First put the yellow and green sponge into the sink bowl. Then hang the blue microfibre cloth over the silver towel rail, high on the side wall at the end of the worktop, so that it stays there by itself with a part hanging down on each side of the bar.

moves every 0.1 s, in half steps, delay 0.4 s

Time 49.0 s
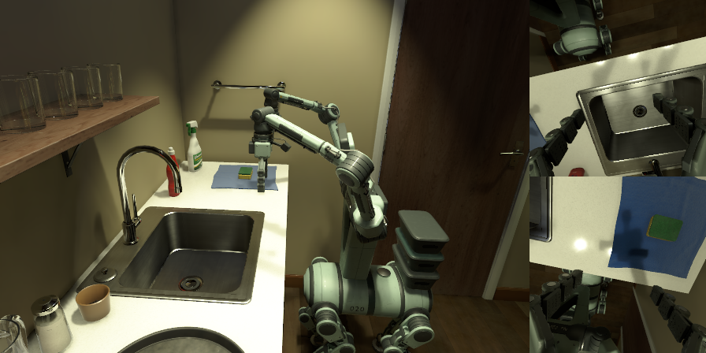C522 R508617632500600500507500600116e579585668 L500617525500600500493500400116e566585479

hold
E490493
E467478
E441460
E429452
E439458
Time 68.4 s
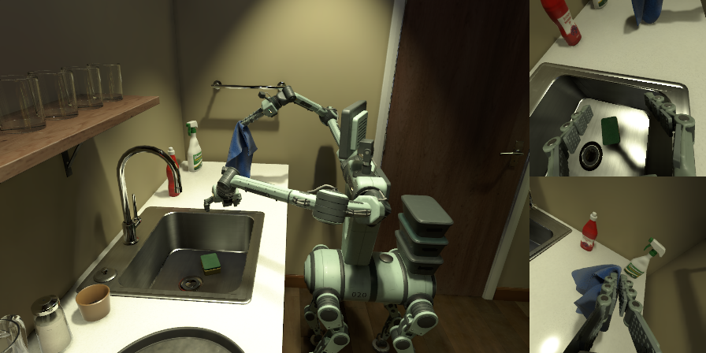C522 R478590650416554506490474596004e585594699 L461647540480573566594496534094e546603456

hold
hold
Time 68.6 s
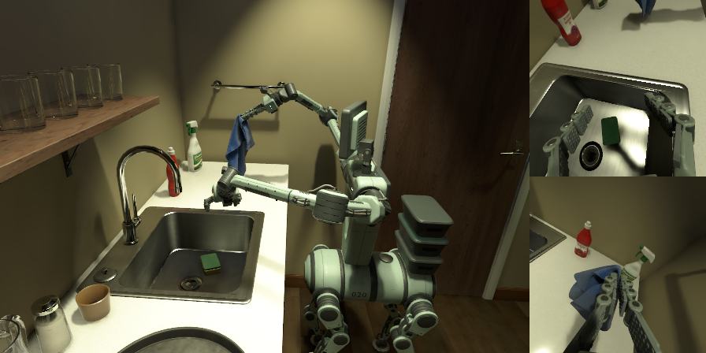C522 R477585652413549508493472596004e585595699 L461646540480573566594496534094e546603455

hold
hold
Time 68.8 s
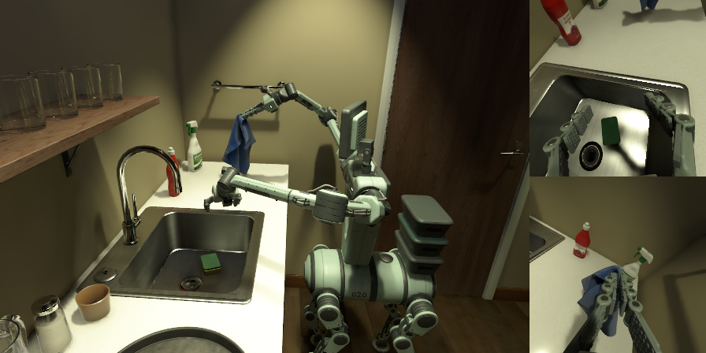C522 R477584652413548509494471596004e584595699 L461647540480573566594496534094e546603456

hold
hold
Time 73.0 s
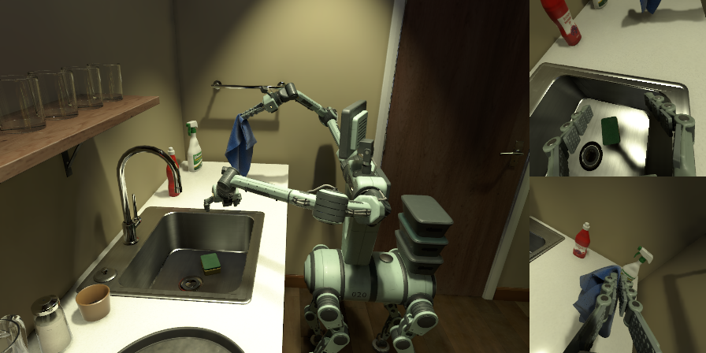C522 R477585652413548509494471596004e584595699 L461647540480573566594496534094e546603455

R510398527500508525500
R509392529498508526500e499492494
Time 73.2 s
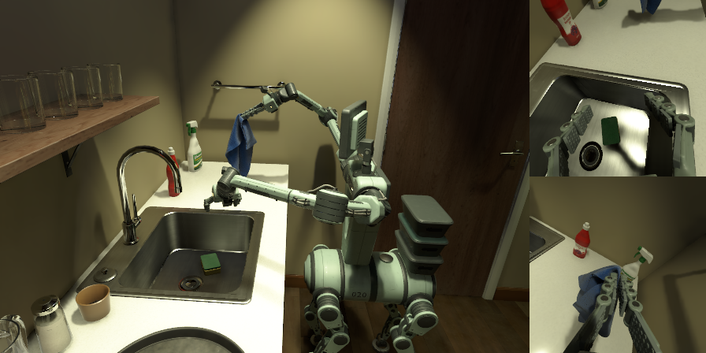C522 R477584652413548509494471596004e584595699 L461647540480573566594496534094e546603455

R510392531499508528500
R510392531499508528500
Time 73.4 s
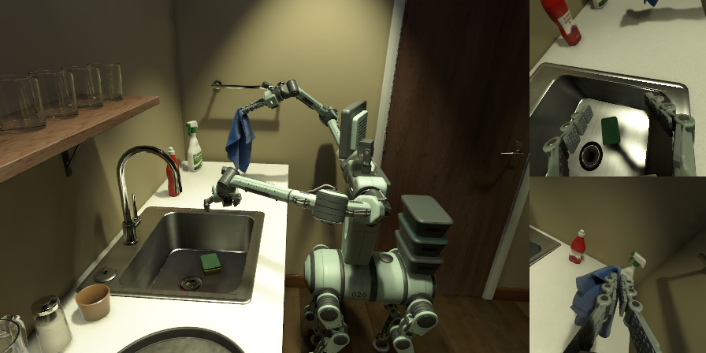C522 R478576654410542510497471596004e585595699 L461647540480573566594496534094e546603455

R512390530499510528500
R512392532499510528500
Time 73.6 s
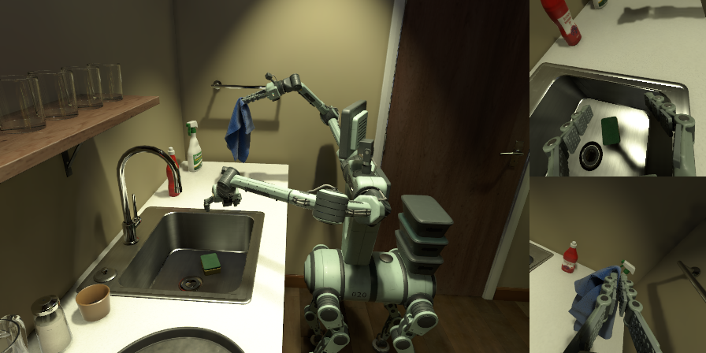C522 R479564658406533512503472596004e586593699 L461647540480573566594496534094e546603455

R511394533499510528500e504476486
R510394536501510527500
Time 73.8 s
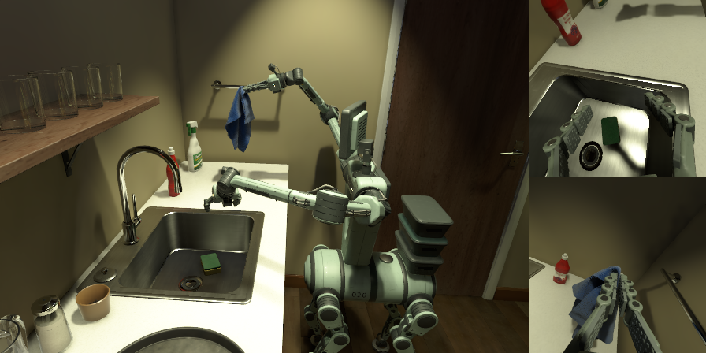C522 R480552661404524515508473596004e585593698 L461647540480573566594496534094e546603456

R513392536501510527500
R514394538499510528500
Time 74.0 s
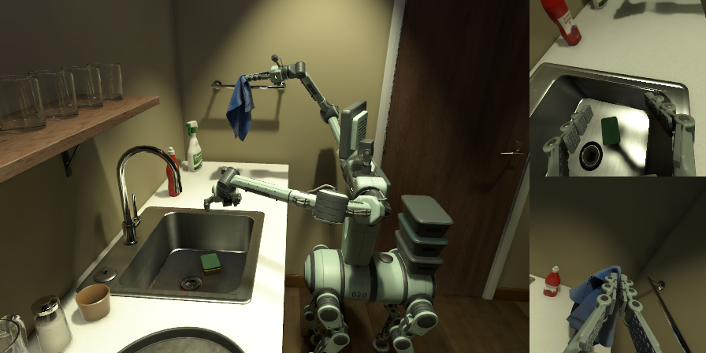C522 R481540665403514518514475596004e585590696 L461647540480573566594496534094e546603456

R515398542499510528500
R517400548498512526500
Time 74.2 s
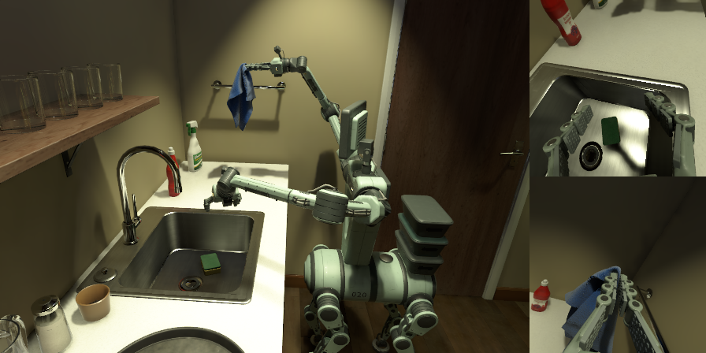C522 R482528668402505521519477595004e585588695 L461647540480573566594496534094e546603456

R516404555498514526500e498474476
R515412567498516526500
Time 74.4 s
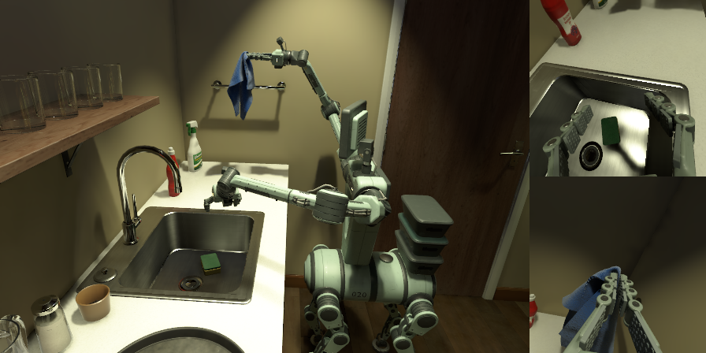C522 R483516673403496524525479595004e585585693 L461647540480573566594496534094e546602455

R516424577497518524500
R514446586494518519500
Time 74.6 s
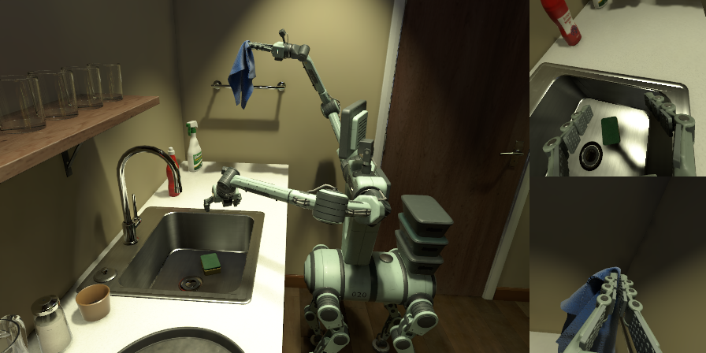C522 R485505677405487528530482594004e584583690 L461647540480573566594496534094e546602455

R511466589492518515500
R508484587493518513500
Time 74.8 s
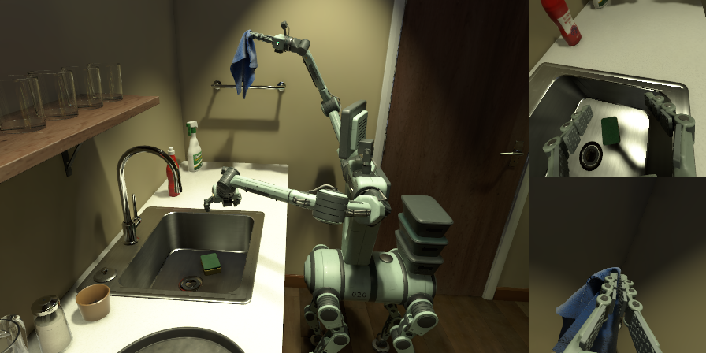C522 R487494684408478533536486592004e584579688 L461647540480573566594496534094e546603455

R506496583491518509500
R507502578492518506500
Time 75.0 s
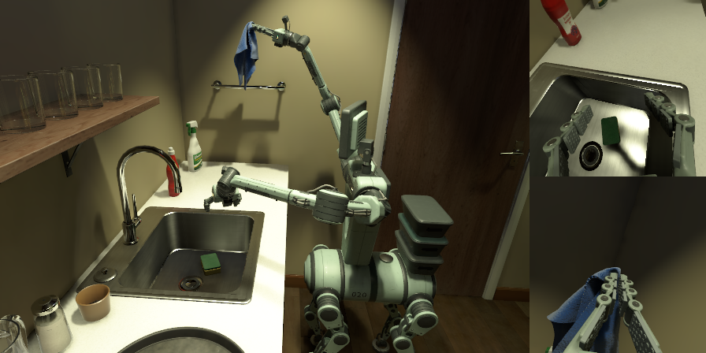C522 R489487693412472539543490590004e583577685 L461647540480573566594496534094e546603455

R508506566491516505500
R505522547488514499500
